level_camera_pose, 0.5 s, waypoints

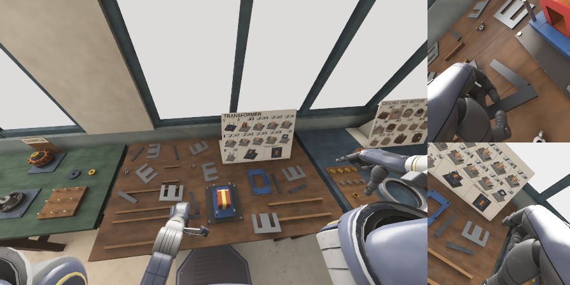R 454 422 224, 0 100 0, -19 0 98, 72, tips 15 -12 123, 15 105 124, 6 43 74, -10 40 66, -21 39 60. L -120 704 164, 0 100 0, 5 0 -100, 7, tips 18 -31 107, 18 -61 108, 7 -45 62, -10 -42 56, -22 -41 51. Base. Camera 1540, 0 76 65, 100 0 0
R613605306500600500481500598072t500500500i500500500m500500500r500500500l500500500 L470676291500600500505500400007t500500500i500500500m500500500r500500500l500500500 B500500500

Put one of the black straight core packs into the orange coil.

R613605306500600500482500598071m500500501r500500501l501500500 L466673291500600500486500401000t500495497i501506497l501501501
